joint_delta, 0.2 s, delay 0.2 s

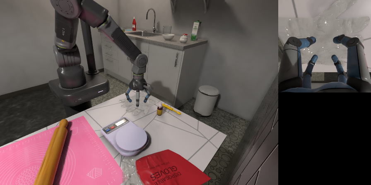R joints 12 36 56 124 134 -43 30, 326 241 15, 0 0 -100, -70 -71 0, 70, tips 0 -43 147, 42 0 147, 0 43 147, -43 0 147. Camera 830 -249 482, -61 61 -51, 69 72 2

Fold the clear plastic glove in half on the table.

R517476547479546457479500t500501500i501500500m500500500r500500501
